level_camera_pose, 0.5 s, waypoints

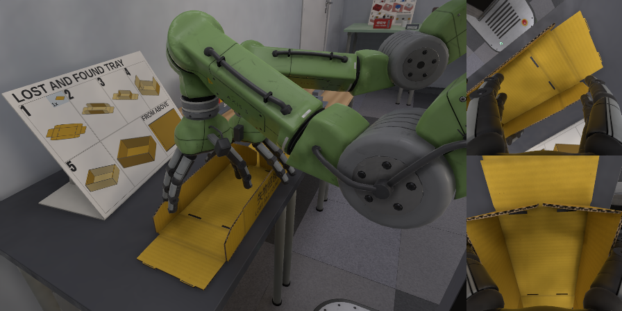R 18 383 601, -2 100 0, 87 2 -49, 126, tips 19 -100 127, 18 104 127, -18 102 128, -18 -102 129. L -62 319 446, -1 100 0, -90 -1 -44, 126, tips 18 74 147, 18 -73 147, -18 -74 146, -18 74 147. Base. Camera 1169, -2 49 87, 100 5 0
R504596400498600500587502451126t500500500i500500500m500500500r500500500 L485580362499600500410499456126t500500500i500500500m500500500r500500500 B500500500

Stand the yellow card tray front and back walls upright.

R506598400501600500587500451126i500497502m500498502r500503502 L476581349500600500408500538126
